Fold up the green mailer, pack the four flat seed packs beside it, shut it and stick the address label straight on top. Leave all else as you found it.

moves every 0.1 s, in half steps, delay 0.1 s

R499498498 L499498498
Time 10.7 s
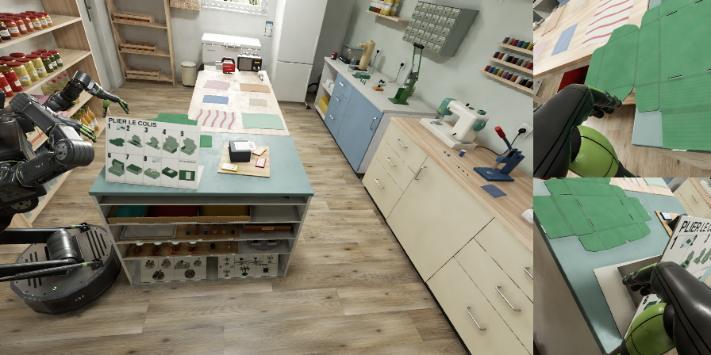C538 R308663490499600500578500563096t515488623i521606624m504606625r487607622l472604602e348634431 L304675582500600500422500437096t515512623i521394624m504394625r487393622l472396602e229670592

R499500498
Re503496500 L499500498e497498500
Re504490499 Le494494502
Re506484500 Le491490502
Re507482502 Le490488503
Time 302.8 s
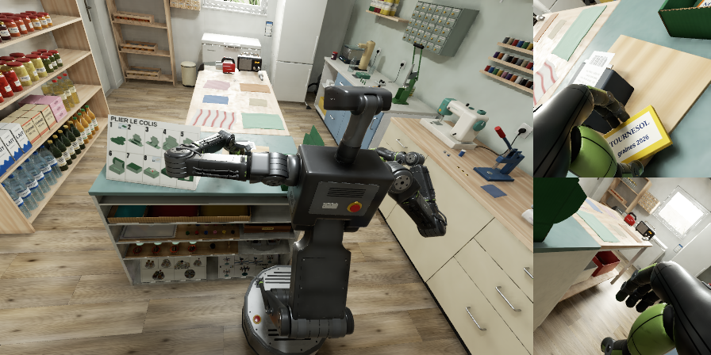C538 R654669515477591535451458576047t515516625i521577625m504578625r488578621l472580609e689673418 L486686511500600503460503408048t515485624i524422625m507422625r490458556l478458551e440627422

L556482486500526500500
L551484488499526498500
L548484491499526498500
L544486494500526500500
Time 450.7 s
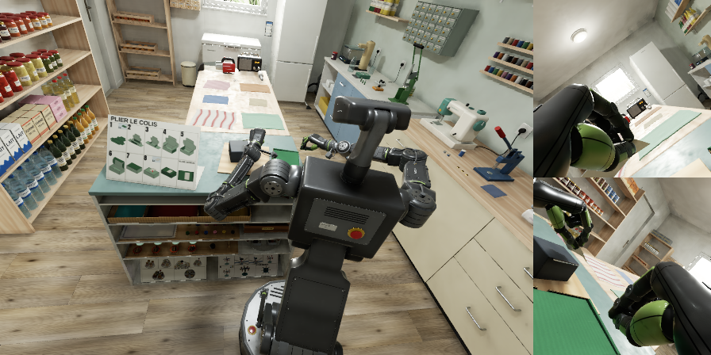C538 R568668532451579537438439549000t514547622i522551625m505549625r488551622l472587610e663625457 L513666542514561578487579441000t515462625i520452621m505452618r490459566l479461560e468679426

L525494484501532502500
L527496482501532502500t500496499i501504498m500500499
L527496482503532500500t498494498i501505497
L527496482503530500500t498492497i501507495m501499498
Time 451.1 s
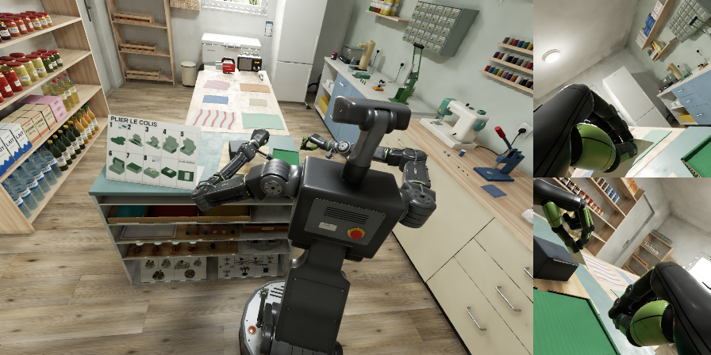C538 R568668532451579537438439549000t514547622i522551625m505549625r488551622l472587610e663625457 L519666539530560574473580446000t516464625i520453621m504454618r490459566l479461560e459669426

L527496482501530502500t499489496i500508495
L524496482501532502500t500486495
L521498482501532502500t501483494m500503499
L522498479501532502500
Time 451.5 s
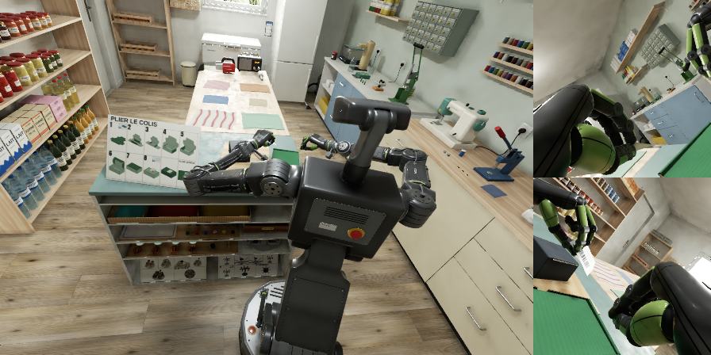C538 R568668532451579537438439549000t514547622i522551625m505549625r488551622l472587610e663625457 L525666535548560565460580456000t514464625i523456618m506451618r490459566l479461560e450651431

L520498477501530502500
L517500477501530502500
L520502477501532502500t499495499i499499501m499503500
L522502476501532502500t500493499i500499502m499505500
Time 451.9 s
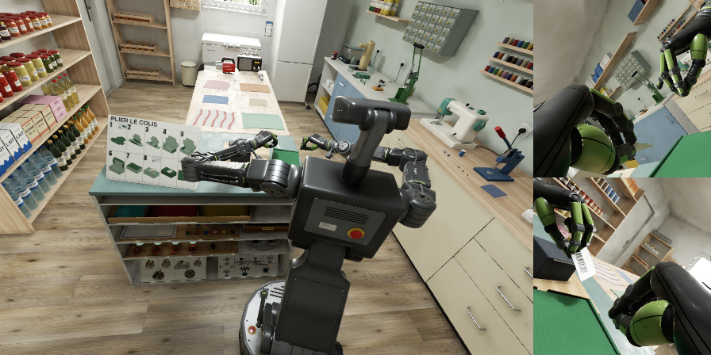C538 R568668532451579537438439549000t514547622i522551625m505549625r488551622l472587610e663625457 L530666530561559553450580468000t514464625i523456619m505452618r490459566l479461560e449641437

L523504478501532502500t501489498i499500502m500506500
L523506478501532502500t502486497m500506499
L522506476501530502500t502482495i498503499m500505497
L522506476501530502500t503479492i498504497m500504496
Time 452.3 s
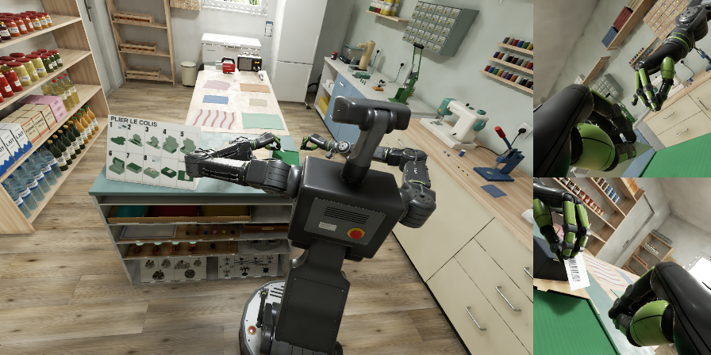C538 R568668532451579537438439549000t514547622i522551625m505549625r488551622l472587610e663625457 L535668525571560537443580481000t514464626i523453622m504455620r490459566l479461560e451642441

L520506477501532502500
L520508477500532503500
L520508480500530503500t500497498i498504497m501500498
L521508482501530502500t500495498i497507496
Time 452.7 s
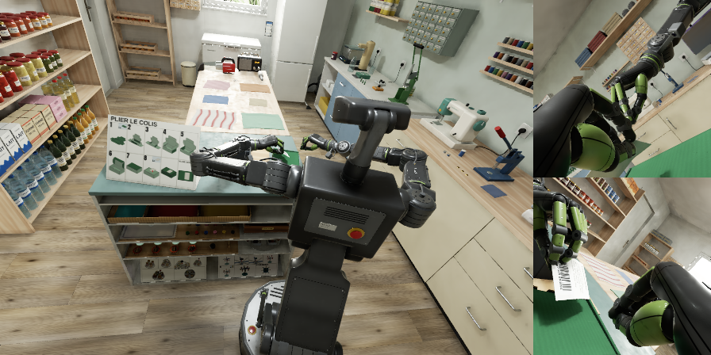C538 R568668532451579537438439549000t514547622i522551625m505549625r488551622l472587610e663625457 L539670520577561520439579496000t514463625i523452621m504453619r490459566l479461560e455644447

L521508485503532500500t500493497i497509494m501500497
L520514486501532502500t501490497i498510494m501502498
L518520487503530503500t502487496i499510494m501503498
L515518490501524502500t504483496m500505500
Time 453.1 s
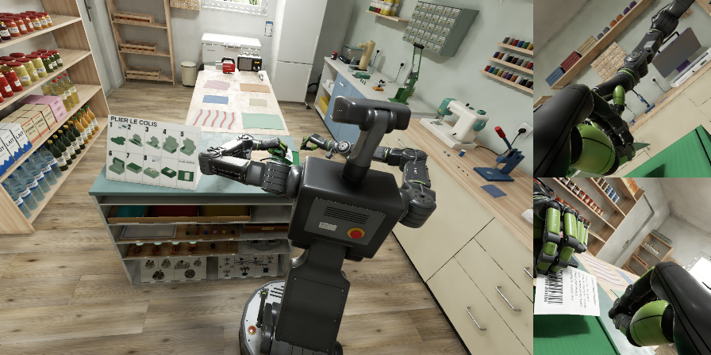C538 R568668532451579537438439549000t514547622i522551625m505549625r488551622l472587610e663625457 L543674516579561502439578512000t513464625i520455619m505452617r490459566l479461560e462648455

L509512492501516502500
L506506495501508502500
hold
Lt502494497i500500501m501501498
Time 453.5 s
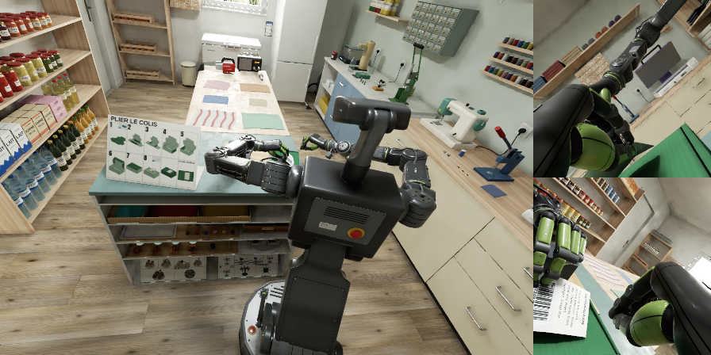C538 R568668532451579537438439549000t514547622i522551625m505549625r488551622l472587610e663624457 L544676516579562496440578517000t514464626i521455619m504453619r490459566l479461560e465649458

L500498497500500500500t502491496m501501497
Lt503488495m501501497
L503498497t503485494i499502499m500502497
R500498497499498496500 L503498497503500500500t503483494i499505497m499504498
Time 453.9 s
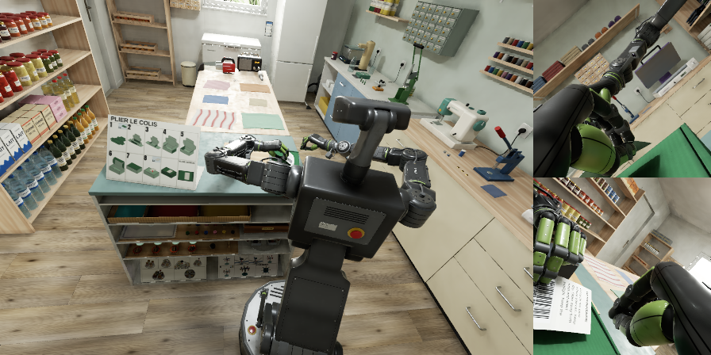C538 R568668532451579537438439549000t514547622i522551625m505549625r488551622l472587610e663625457 L544676516579562496440578517000t515463624i521452621m506452617r490459566l479461560e465650458

R500502497495496491500 L505500496506498500500t503482494i499506496m499506498
R497506497491492487500 L503502495507496499500
R492508497489488483500 L503504495510496499500
R489510496489488481500 L502504496510498499500
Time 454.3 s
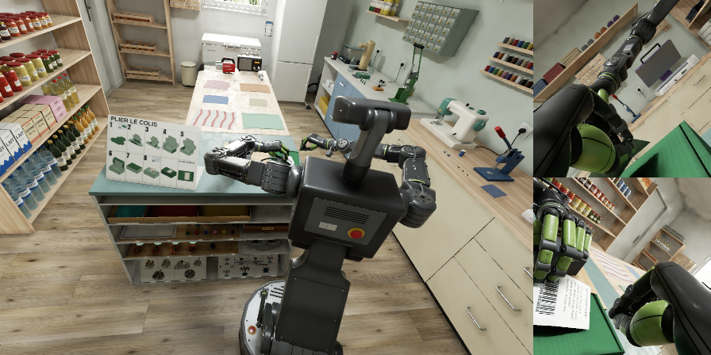C538 R567670532457585530430448548000t514547622i522551625m505549625r488551622l472587610e660621459 L545677515579562501439577520000t515462624i519451621m504454618r490459566l479461560e464650457

R486514496489488481500 L502504496t500498500i501505498m501500500
R486518496489488481500 L502504499t500497500i501508496
R483520496487488482500 L502506499t500495500i500510496m501501501
R479520494490490485500 L503506497t501492499i499510495m501502500
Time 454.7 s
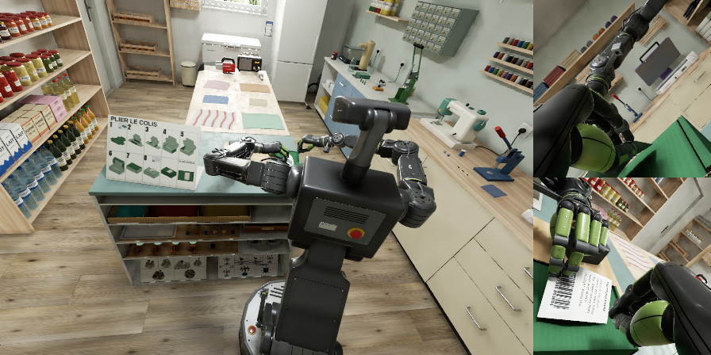C538 R564674531468593518419463545000t514547622i522551625m505549625r488551622l472587610e652619462 L545679516579561502440577521000t515465626i521454620m504453619r490459566l479461560e465651457

R478520493494494490500 L503504497t501488497i499509495m501503499
R481518493498496494500 L502502499t502484495m500504498
R484514493 L500502497
R490508495
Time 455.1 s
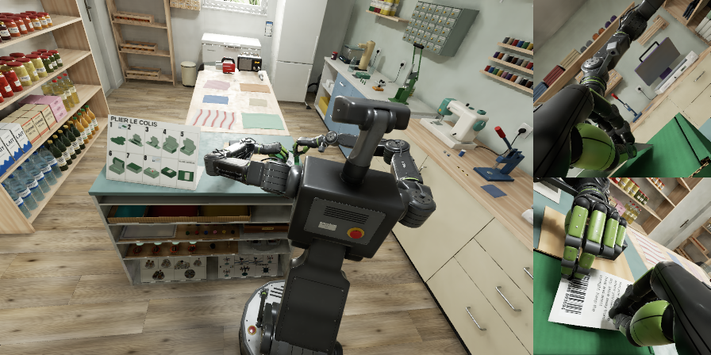C538 R559679530472595514415469543000t514547622i522551625m505549625r488551622l472587610e646620463 L545680516579561502440577521000t515465626i521455620m505453619r490459566l479461560e465651457

Lt500495498i499499500m500501499
L502496499t501491496m500501497
Lt501488494i499499499
R503498497 Lt502485493i499501498m500502496
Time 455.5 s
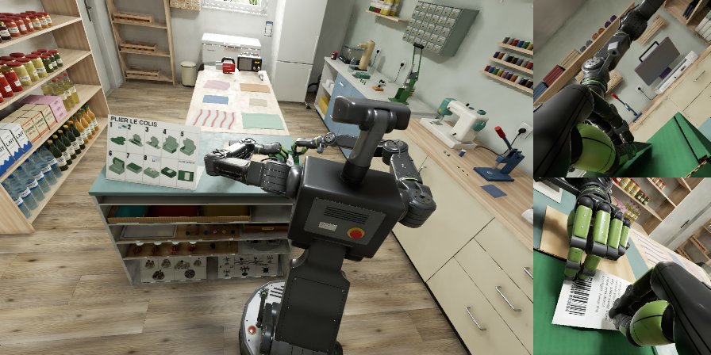C538 R558679530472595514415469543000t514547622i522551625m505549625r488551622l472587610e645621464 L545680516579561502440577521000t515463624i520452620m504453617r490459566l479461560e465651457

R502508496 Lt502484494i500504498m500503498
R499520496 Lt503482494i501507497m501504499
R497522497
R497516500 L500500497
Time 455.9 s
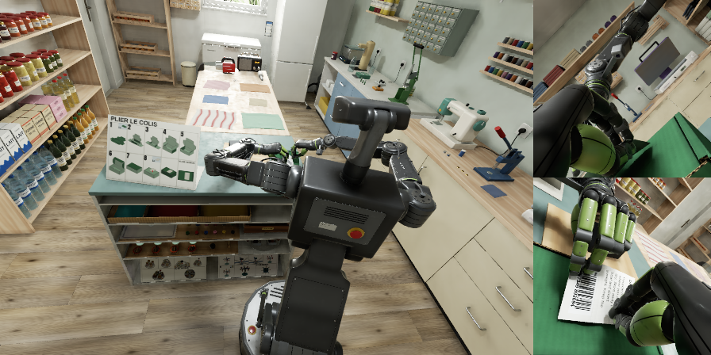C538 R558683530472595514415469543000t514547622i522551625m505549625r488551622l472587610e645623464 L545680516579561502440577521000t516462624i522453620m505452618r490459566l479461560e465651457

R497512500
R497510497 L502500496
R499506496 Lt498497500i498504499m499504499
R502504496 Lt498496501i498506499m499505499
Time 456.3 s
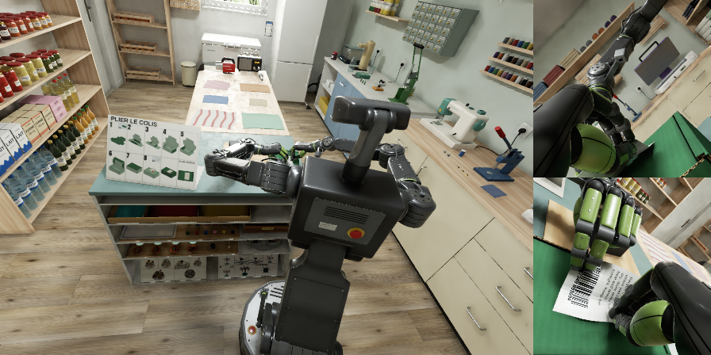C538 R557685530472595514415469543000t514547622i522551625m505549625r488551622l472587610e644625464 L545680516579561502440577521000t516463624i522453620m506452619r490459566l479461560e465651457

L502498499t498493500m499506498
R503500497 Lt499489498i499508497
Rt504520490i497484493m500493497 Lt499485495i499509495m500502497
Rt504522488i497483492m500493496 Lt500484493i499507495m501500497
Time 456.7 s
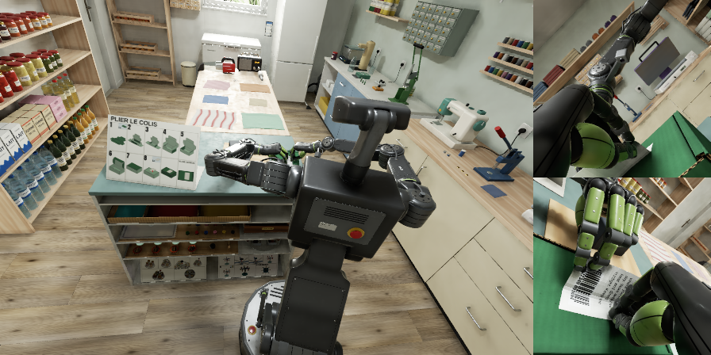C538 R558686530472595514415469543000t514547622i523550625m504549625r488551622l472587610e644626464 L545681516579561502440577521000t514465626i519454621m504455618r490459566l479461560e465651457

Rt505524486i496482491m500492495 Lt499495498i500502498m500499500
Ri495484492 Lt500499500i502501500m500500501
Rm501492496 Lt501502501i502499501
Rt506523487 Lt501503501i500497501m499498501
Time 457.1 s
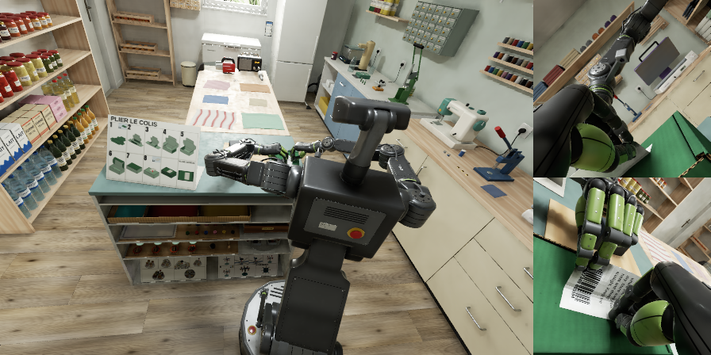C538 R558686530472595514415469543000t513549621i521549625m502549624r488551622l472587610e644626464 L545681516579561502440577521000t514466626i520453621m504455618r490459566l479461560e465651457

Lt500505500i500495501m498495501
Lt500517499i501483503m498482505
Lt500516497i502483503m500482505
Lt501511496i503486502m503485504
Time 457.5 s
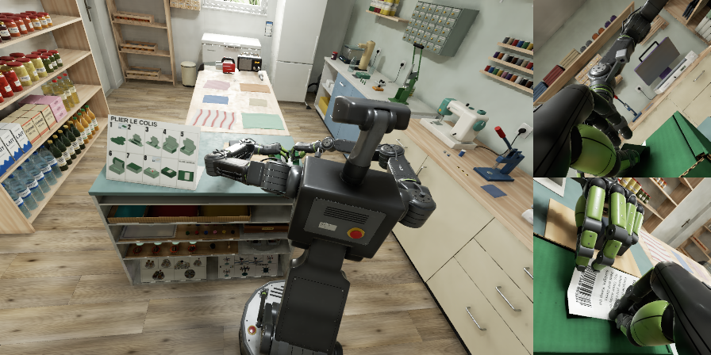C538 R558686530472595514415469543000t513549621i521549625m502549624r488551622l472587610e644626464 L545681516579561503440577521026t515479625i521438624m502439623r490459566l479461560e465651457

Li503493501m503492502
Lt501500498m503496501
Lt500498500m502498501
Lt500497500i500499500
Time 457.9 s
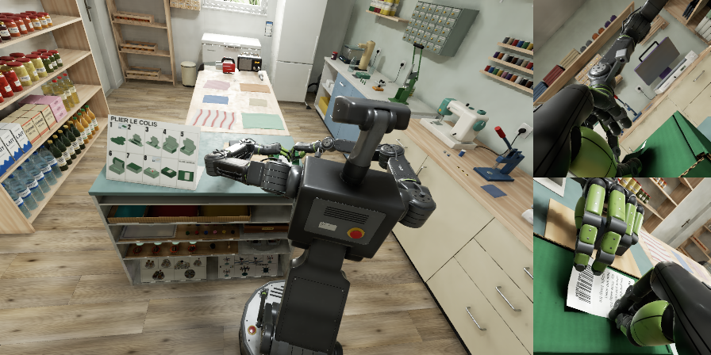C538 R558686530472595514415469543000t513549621i521549625m502549624r488551622l472587610e644626464 L545681516579561503440577521036t515483622i523431625m505431625r490459566l479461560e465651457

L499498496t500496501m500499500
L490498498t500496501m500499500
L480496498t500496501
L467492499t500496501
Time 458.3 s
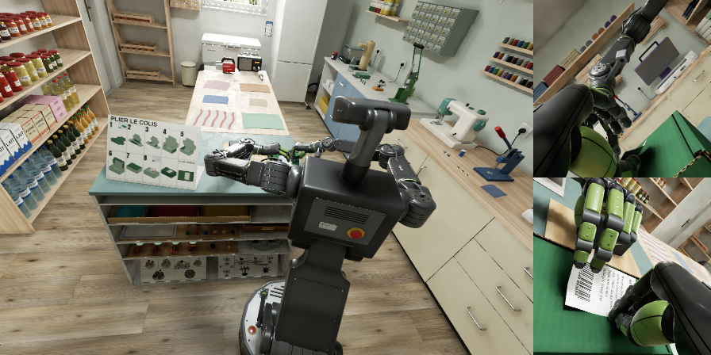C538 R558686530472595514415469543000t513549621i521549625m502549625r488551622l472587610e644626464 L542680516579561503440577521033t515478623i523430625m506430625r490459566l479461560e465651456

L458488497
L459480495500498503500
L467476492498494507500
L477474491495490512500
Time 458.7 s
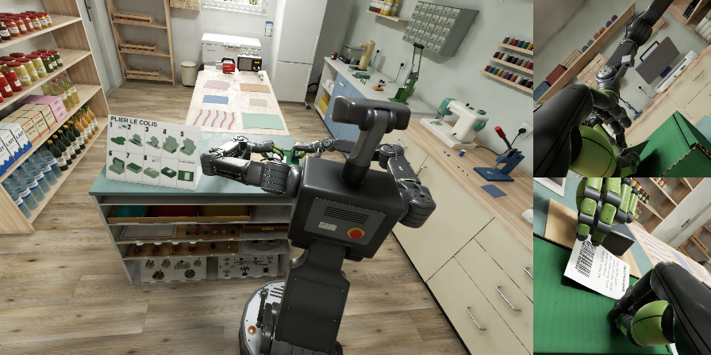C538 R558686530472595514415469543000t513549621i521549625m502549624r488551622l472587610e644626464 L533677515577563504437576519030t515475624i523430625m506430625r490459566l479461560e460647453

L485474492492484518500
L491474492490482522500
L492472494490482522500
L495472494490482522500t500501500
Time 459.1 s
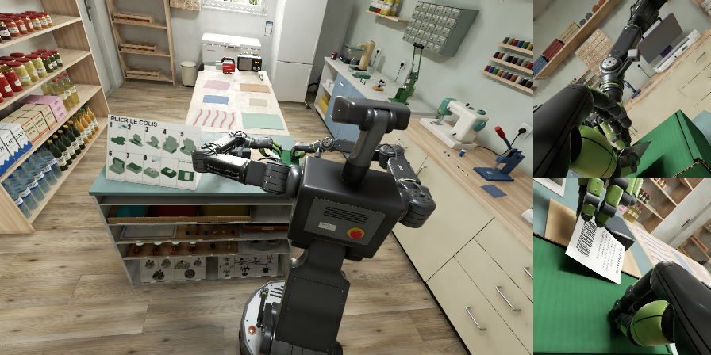C538 R558686530472595514415469543000t513549621i521549625m502549625r488551622l472587610e644626464 L530672514566575508425566505030t515475624i523430625m506430625r490459566l479461560e454639447

L496474493490482522500t500501501
L498474494488482523500
L499474496490482522500
L502478496493486516500
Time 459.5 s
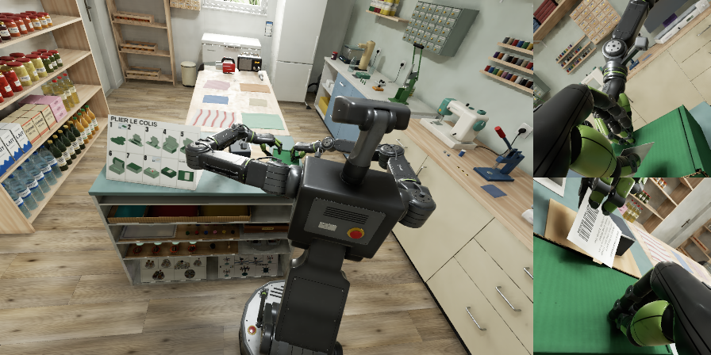C538 R558686530472595514415469543000t513549621i521549625m502549625r488551622l472587610e644626464 L528668514551585509415552489031t515476625i523430625m506430625r490459566l479461560e450632443

L502484496493490511500
L500490497497494505500
hold
L503498497t500501499
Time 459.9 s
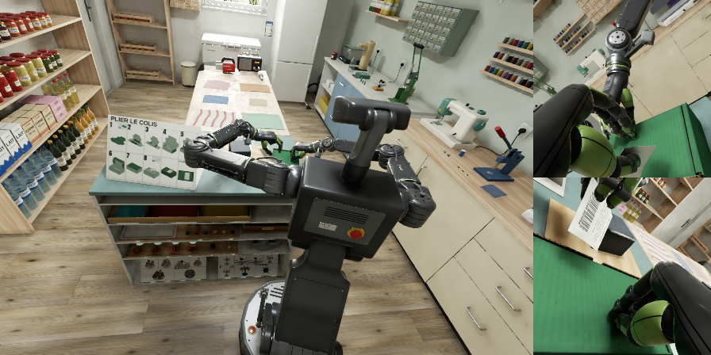C538 R558686530472595514415469543000t513549621i521549625m502549625r488551622l472587610e644626464 L528666513546588509414547483031t515476625i523430625m506430625r490459566l479461560e449631442

hold
hold
hold
hold
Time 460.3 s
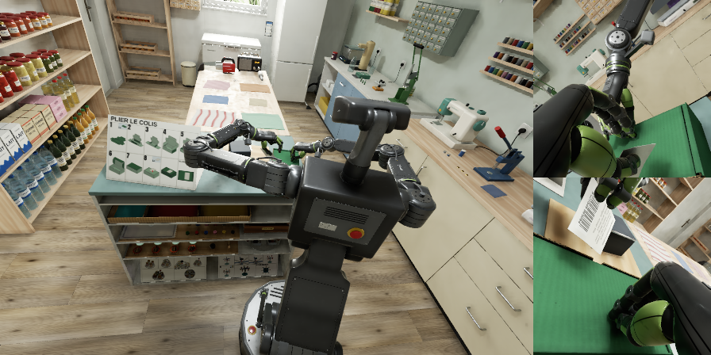C538 R558686530472595514415469543000t513549621i521549625m502549625r488551622l472587610e644626464 L528666513547588509414547484032t515477624i523430625m506430625r490459566l479461560e450631443

Lt500499500
hold
hold
R500492497 L502490499
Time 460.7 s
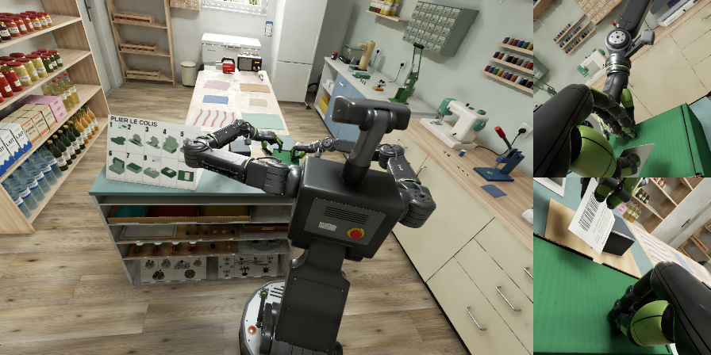C538 R558686530472595514415469543000t513549621i521549625m502549625r488551622l472587610e644626464 L528666513547588509414548484031t515476624i523430625m506430625r490459566l479461560e450631443

R502484496e496482501 L502482499500502494500
R506476498 L502472499502506490500
R509472498 L503468500502508487500
R515476495 L506474500501508486500
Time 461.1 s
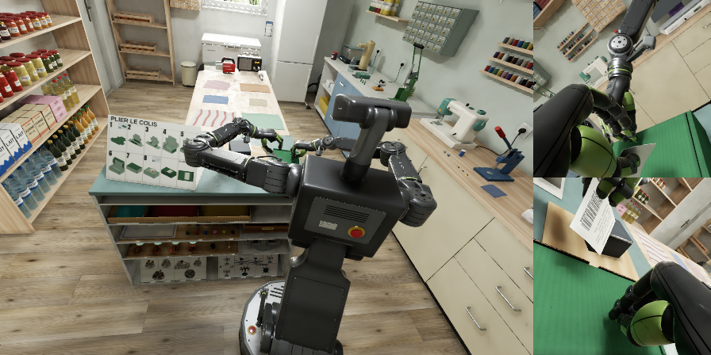C538 R558682530472595514415469543000t513549621i521549625m502549625r488551622l472587610e645622464 L529661514553585508416553487031t515476624i523430625m506430625r490459566l479461560e450630443

R519474497 L508480501501506486500
R524476498 L510488502501506486500
R526480496 L513496500503508485500
R531484497 L518500500501508483500
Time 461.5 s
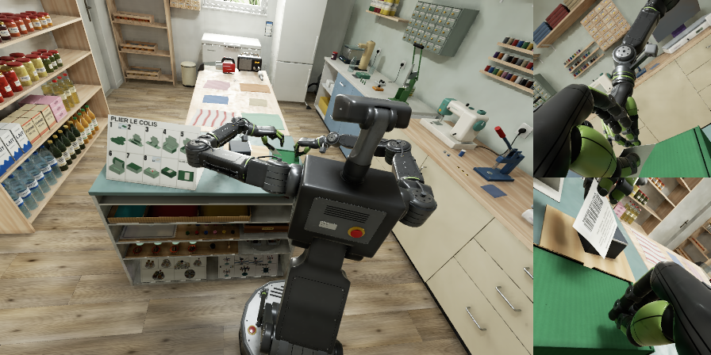C538 R563678530472595514415469543000t513549621i521549625m502549625r488551622l472587610e649619463 L531658515562578506422563492031t515476624i523430625m506430625r490459566l479461560e451633445

R536484499 L523502502500508484500
R541486499 L528504502501508486500
R544490499 L534504500501508486500t500500501
R540494497 L531502500502506487500
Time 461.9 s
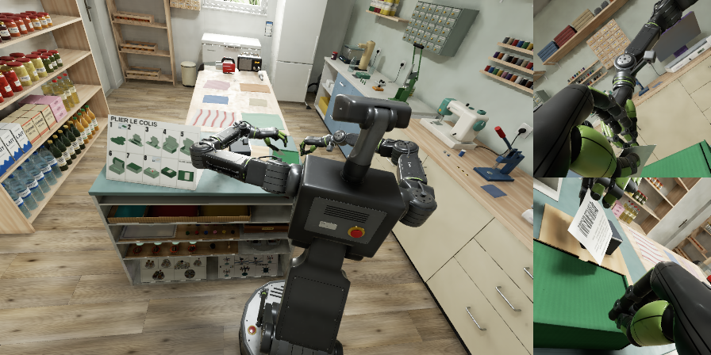C538 R572676530472595514415469543000t513549621i521549625m502549625r488551622l472587610e656619461 L537659515571570502430571497031t515476624i523430625m506430625r490459566l479461560e455637450

R530496498 L524504500502504490500
R517498496 L513502500
hold
hold
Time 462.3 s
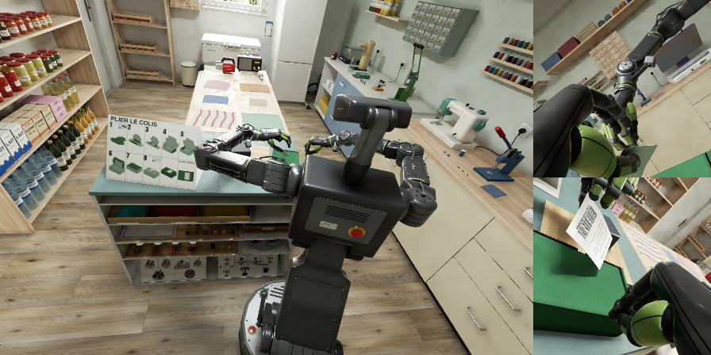C538 R576675530472595514415469543000t513549621i521549625m502549625r488551622l472587610e659620459 L540660516574567501433574499031t515476625i523430625m506430625r490459566l479461560e457640451

Lt500500499
hold
hold
L503498497
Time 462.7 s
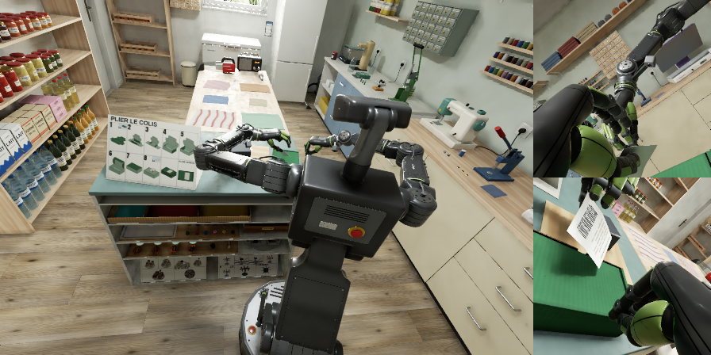C538 R576675530472595514415469543000t513549621i521549625m502549625r488551622l472587610e659620459 L540660516574567501433574499031t515476624i523430625m506430625r490459566l479461560e457639451

R502498499
Lt499503500i498506500m498508500
Lt499499500i498509499m498511497
Lt500487501i499510499m499511497
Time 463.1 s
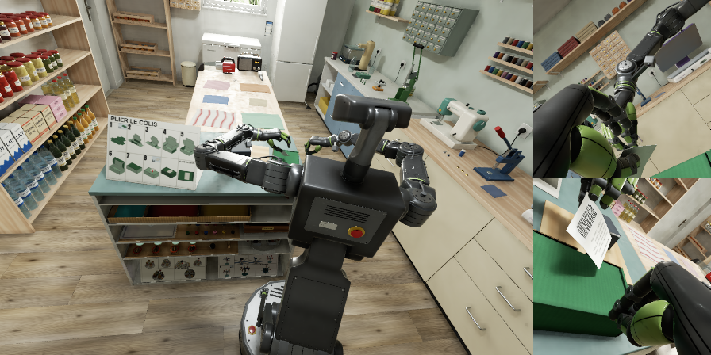C538 R576675530472595514415469543000t513549621i521549625m502549625r488551622l472587610e658620460 L540660516574567501433574499028t515477624i522434625m505434625r490459566l479461560e457640451

Li499511498m500511496
Li499510497m500510497
Li499511496m500510496
Li500509496m500507497
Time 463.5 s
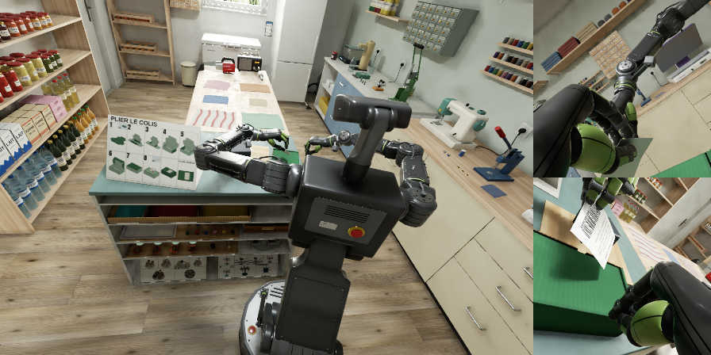C538 R576675530472595514415469543000t513549621i521549625m502549625r488551622l472587610e658620460 L540660516574567501433574499000t515465625i521449622m504450620r490459566l479461560e457640451

Li500506498
Li500505498
Li499506498
Li499507497
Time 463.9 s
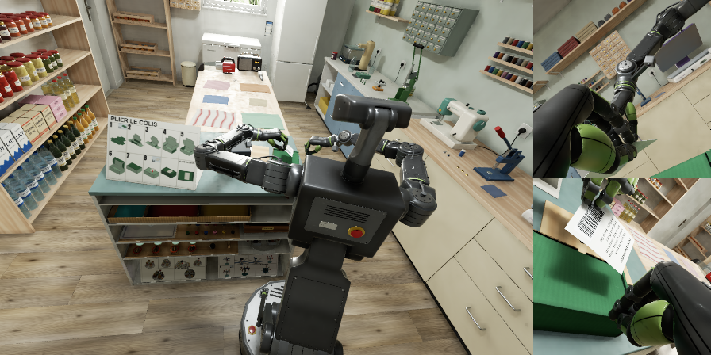C538 R575675530472595514415469543000t513549621i521549625m502549625r488551622l472587610e658620460 L540660516574567501433574499000t515466626i521454620m504453618r490459566l479461560e457640451

Lm501502499
hold
Li499502498
L505502496503500497500
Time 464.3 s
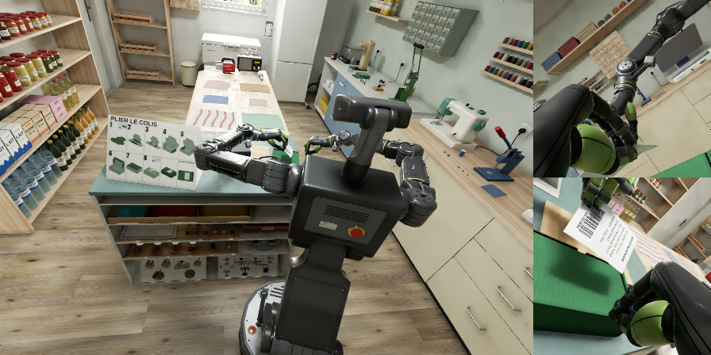C538 R576675530472595514415469543000t513549621i521549625m502549625r488551622l472587610e658620460 L540660516574567501433574499000t514467626i520457619m505454618r490459566l479461560e457640451

L507508496503498495500
L509514495506498492500
L509520495508496491500
L509522495507496489500
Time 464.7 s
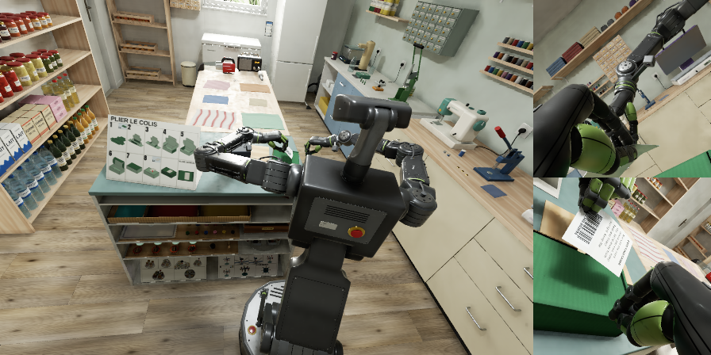C538 R576675530472595514415469543000t513549621i521549625m502549625r488551622l472587610e658620460 L542663516578562506437578501000t514467626i519457618m505454618r490459566l479461560e457642450

L509520495507496489500
L509520495509496489500
R500498497 L509522495509496489500
R493500495 L507522496508496491500
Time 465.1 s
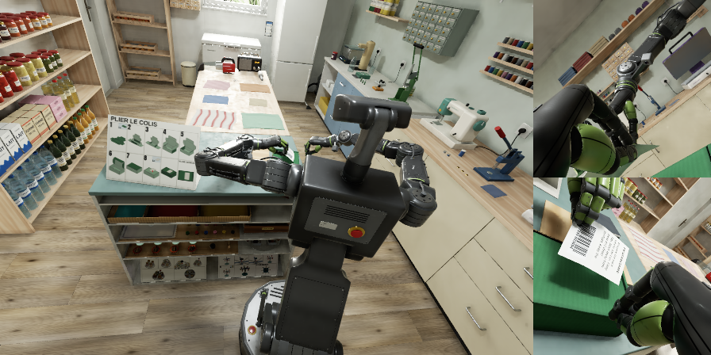C538 R575675530472595514415469543000t513549621i521549625m502549625r488551622l472587610e658620460 L544668515583555512444583504000t514467626i519457618m505454618r490459566l479461560e458647449

R483502496 L506522495508496491500
R473504496 L505520496507496489500
R466506497 L505520496508496488500
R462508498 L505522496509496489500
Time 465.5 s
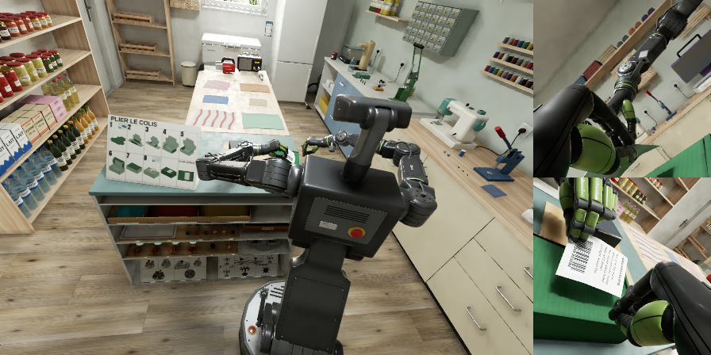C538 R570677530472595514415469543000t513549621i521549625m502549625r488551622l472587610e654620461 L545673515586547517451587507000t514467626i519457618m505454618r490459566l479461560e459652448

R465508499 L503522495508498491500
R466506497 L502522496505498493500
R468504496 L502520496
R473502496 L503514497
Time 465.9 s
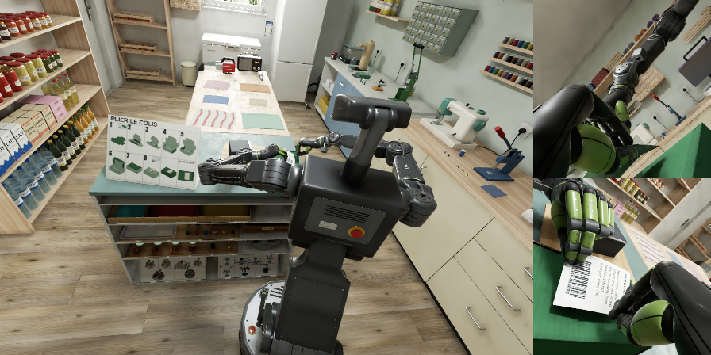C538 R562679530472595514415469543000t513549621i521549625m502549625r488551622l472587610e649621463 L545678515588542520455589510000t514467626i519457618m505454618r490459566l479461560e461656447

R480502498 L503508497
R492500499 L500504497
L500500497
hold
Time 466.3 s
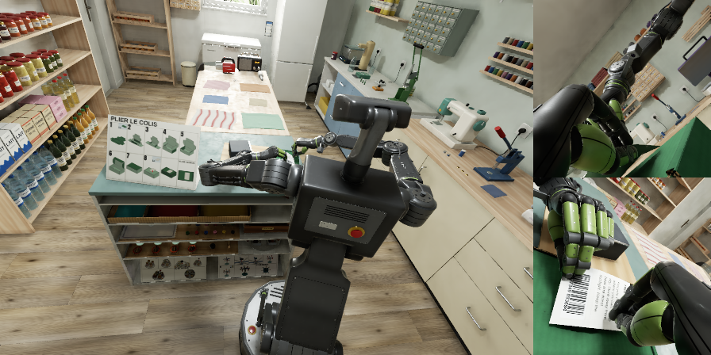C538 R559679530472595514415469543000t513549621i521549625m502549625r488551622l472587610e645622464 L545680515588542520455589510000t514467626i519457618m505454618r490459566l479461560e462657447

hold
hold
R500498497
R497506497 L502500499
R495514497e485506505 L502502499
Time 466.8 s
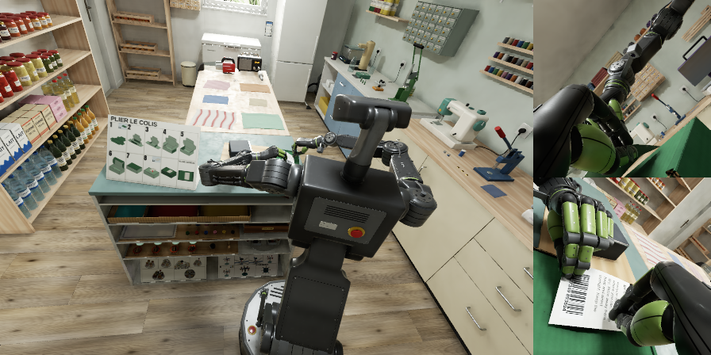C538 R558680530472595514415469543000t513549621i521549625m502549625r488551622l472587610e645622464 L545680515588542520455589510000t514467626i519457618m505454618r490459566l479461560e462657447

R493518498 L503504497
R496516498 L503502497
R496512498 L503502497
R497512497 L505502496
